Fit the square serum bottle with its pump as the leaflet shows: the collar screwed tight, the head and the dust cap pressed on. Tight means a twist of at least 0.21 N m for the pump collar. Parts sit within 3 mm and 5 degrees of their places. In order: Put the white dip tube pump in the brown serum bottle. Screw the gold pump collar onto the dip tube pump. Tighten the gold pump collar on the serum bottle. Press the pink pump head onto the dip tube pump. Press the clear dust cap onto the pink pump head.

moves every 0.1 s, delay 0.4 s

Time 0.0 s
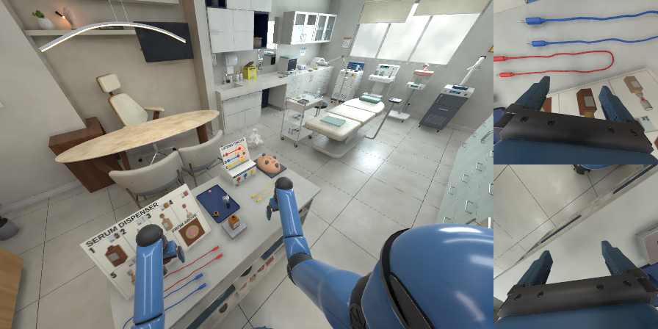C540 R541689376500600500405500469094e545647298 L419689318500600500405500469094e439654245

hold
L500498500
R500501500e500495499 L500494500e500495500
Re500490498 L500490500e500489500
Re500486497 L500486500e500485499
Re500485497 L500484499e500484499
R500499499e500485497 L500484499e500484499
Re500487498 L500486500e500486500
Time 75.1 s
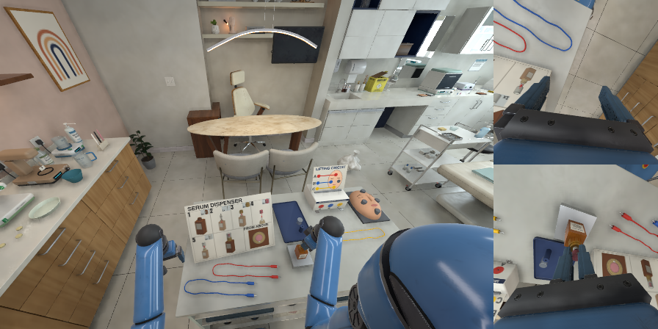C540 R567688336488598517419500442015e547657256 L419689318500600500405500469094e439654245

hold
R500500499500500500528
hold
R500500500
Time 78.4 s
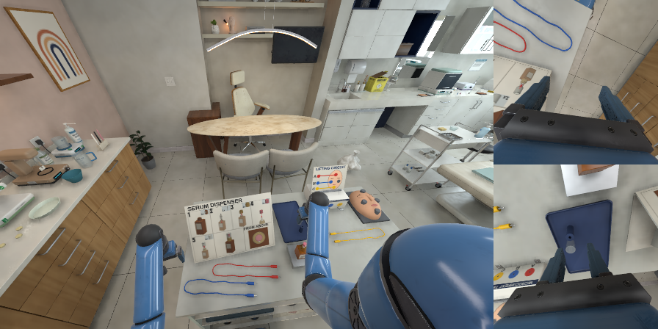C540 R575695373498598519401500488043e555652286 L419689318500600500405500469094e439654245

R503521510500506500500
R502523505500505500500
R501523501500504500500
R500519500501503500500
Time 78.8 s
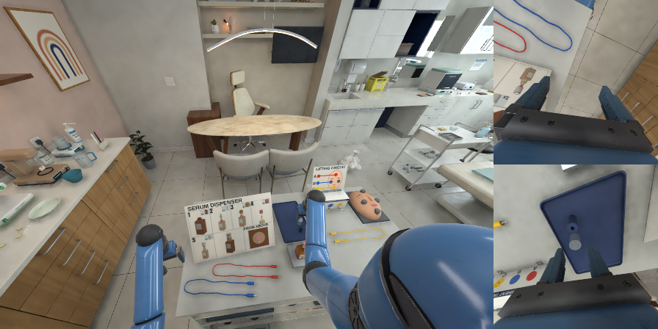C540 R578703382500598519400500499043e557649293 L419689318500600500405500469094e439654245

R500513500501502500500
R499508500500501500500
hold
R499501500
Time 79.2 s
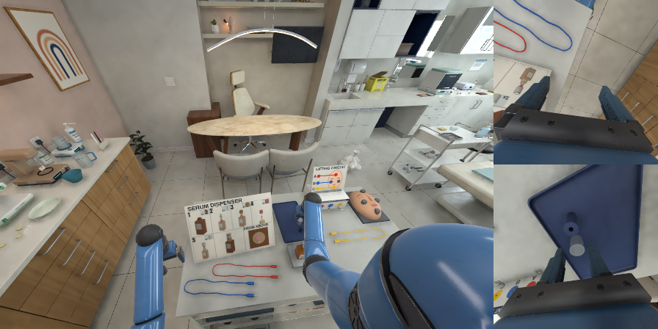C540 R579714385502598519400500508043e558647297 L419689318500600500405500469094e439654245

hold
hold
hold
R500500499
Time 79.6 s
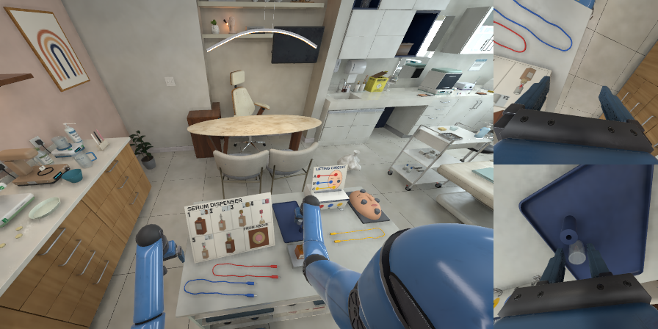C540 R578717385502598519400500509043e558647297 L419689318500600500405500469094e439654245

R499500499500500500492
hold
R499500500
hold
R500500500500500500492
hold
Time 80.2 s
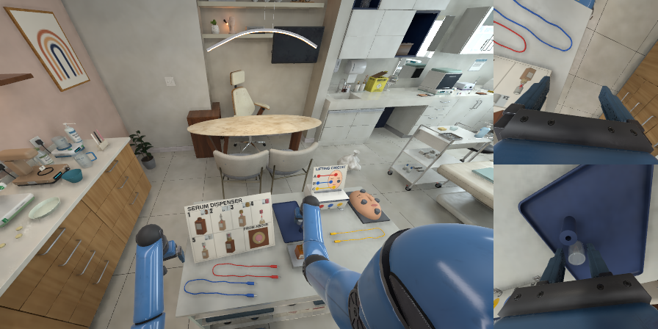C540 R578717385502598519400500509043e558647297 L419689318500600500405500469094e439654245

R500499500500500500492
hold
hold
hold
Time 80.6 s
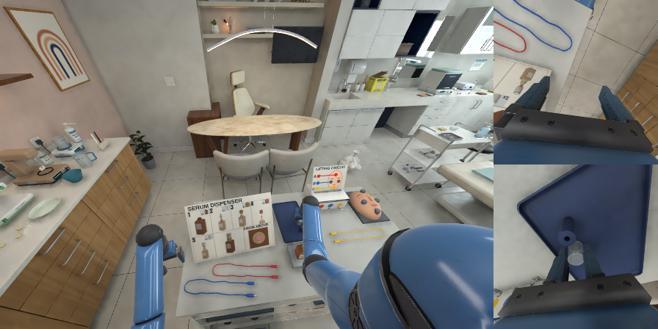C540 R578717385502598519400500509029e558647297 L419689318500600500405500469094e439654245

R500495499
R500489498
R500483499
R500477499
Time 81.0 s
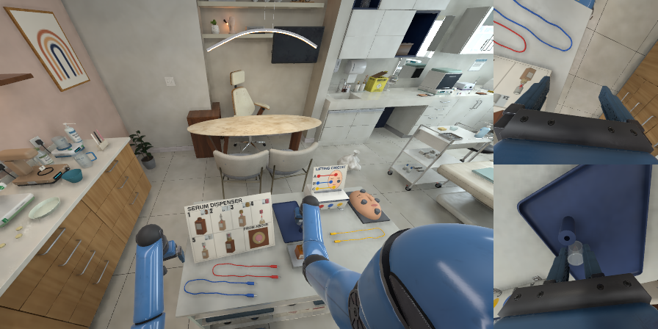C540 R578717385502598519400500509028e558647297 L419689318500600500405500469094e439654245

R500473498
R500472496
R498474490
R496477483
